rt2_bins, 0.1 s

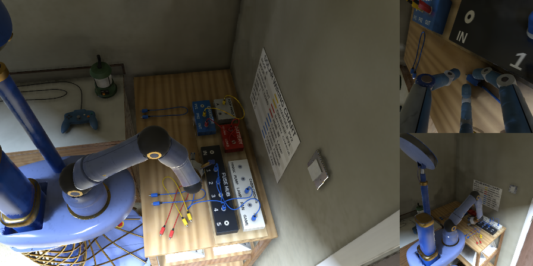R 478 157 817, 12 71 -69, -11 -68 -72, 25, tips 0 -21 147, 18 10 146, -17 10 146. Base. Camera 350 -536 2098, 12 55 -83, 99 -15 4

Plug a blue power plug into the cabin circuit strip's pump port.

0 128 128 126 128 128 128 209 128 128 128 128 128 128 128 128 128 128 128 128
